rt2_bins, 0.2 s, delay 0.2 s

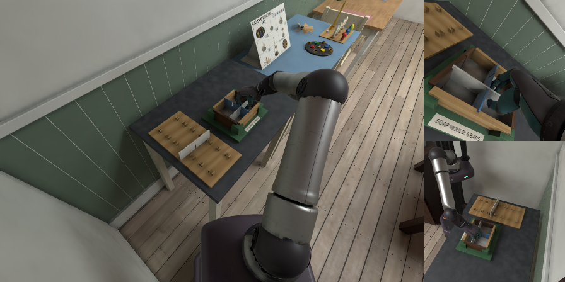R 702 -34 71, 3 6 -100, 66 75 7, 21, tips 15 29 124, 24 65 125, 6 65 125, -10 41 60, -21 39 55. Camera 16 150 731, 58 -2 -81, -4 -100 0

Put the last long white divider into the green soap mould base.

0 122 135 147 122 131 126 199 128 128 128 128 128 128 128 128 128 128 128 129 128 128 129
